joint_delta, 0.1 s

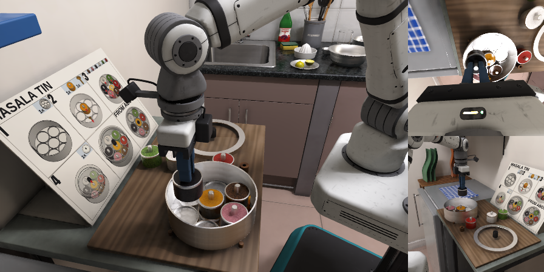R joints -63 28 80 0 72 39, 323 524 168, 0 0 -100, 42 -91 1, 12. Torso joints 443. Camera 72 793 490, 51 -65 -56, -80 -60 -3

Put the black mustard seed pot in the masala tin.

R472484541503476527496
